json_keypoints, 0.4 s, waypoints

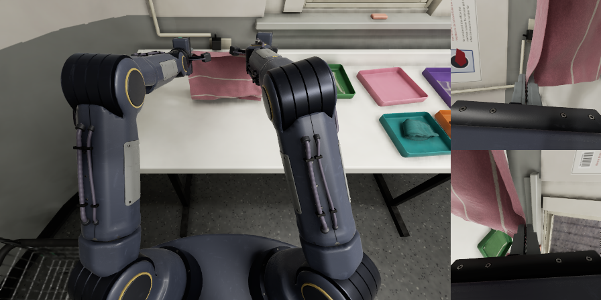R 779 -146 316, 89 -25 -37, 38 0 92, 2. L 786 134 296, 92 -8 -38, -38 -1 -93, 2. Base. Head 0 56. Camera 45 0 748, 56 0 -83, 0 -100 0
{"right": {"points": [672.1, -115.8, 360.5, 775.3, -146.1, 306.2, 783.6, -146.1, 326.3]}, "left": {"points": [675.4, 143.7, 341.1, 781.9, 133.6, 285.7, 790.2, 133.8, 305.8]}, "base": [0.0, 0.0, 0.000], "head": [0.001, 0.979]}

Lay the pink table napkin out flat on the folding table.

{"right": {"points": [557.6, -115.0, 254.6, 656.1, -145.8, 192.4, 665.2, -145.8, 210.2]}, "left": {"points": [565.6, 143.6, 244.8, 667.4, 133.4, 181.3, 676.5, 133.5, 199.1]}, "base": [-0.2, -0.1, 0.000], "head": [0.000, 0.979]}
